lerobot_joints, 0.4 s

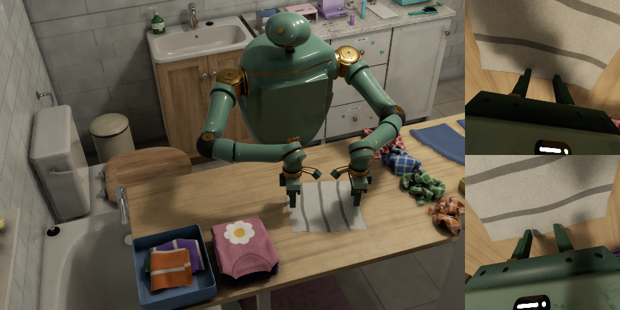R joints 88 34 -85 102 113 -109 30, 500 -135 33, 0 0 -100, 96 -29 0, 44. L joints 80 16 -69 79 108 -122 -8, 565 80 31, 0 0 -100, -96 28 0, 44. Torso joints 238. Base. Camera 1690 -587 1243, -77 16 -62, 26 96 -7
{"right_j1.pos": 88.1, "right_j2.pos": 33.7, "right_j3.pos": -85.1, "right_j4.pos": 101.9, "right_j5.pos": 112.8, "right_j6.pos": -108.8, "right_j7.pos": 29.5, "right_grip.pos": 40, "left_j1.pos": 79.8, "left_j2.pos": 16.5, "left_j3.pos": -69.2, "left_j4.pos": 78.7, "left_j5.pos": 108.3, "left_j6.pos": -122.4, "left_j7.pos": -7.7, "left_grip.pos": 40, "t1.pos": 238.0, "forward.pos": 0.0, "left.pos": 0.0, "turn_left.pos": 0.0}

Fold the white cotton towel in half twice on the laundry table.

{"right_j1.pos": 85.9, "right_j2.pos": 33.5, "right_j3.pos": -85.0, "right_j4.pos": 100.9, "right_j5.pos": 110.0, "right_j6.pos": -107.0, "right_j7.pos": 28.0, "right_grip.pos": 40, "left_j1.pos": 77.9, "left_j2.pos": 16.0, "left_j3.pos": -69.0, "left_j4.pos": 77.5, "left_j5.pos": 105.1, "left_j6.pos": -120.3, "left_j7.pos": -9.8, "left_grip.pos": 40, "t1.pos": 238.0, "forward.pos": 0.2, "left.pos": 0.0, "turn_left.pos": 0.0}
